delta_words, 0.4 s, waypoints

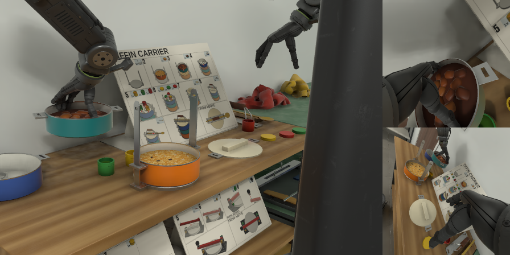R 241 171 1157, 0 100 0, -100 0 2, 81, tips 13 -10 103, 18 89 104, 3 89 105, -11 90 102, -24 88 86. L -249 285 986, 2 100 3, 75 1 -66, 81, tips 4 24 93, 18 -110 90, 3 -112 90, -10 -111 88, -26 -105 69. Base. Camera 414, 1 29 96, 100 -3 0

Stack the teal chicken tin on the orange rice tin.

R right 0 L right 11 up 30 near 26 cw 17t510526471i504491493m496494496r498483481l500500500 B500500500
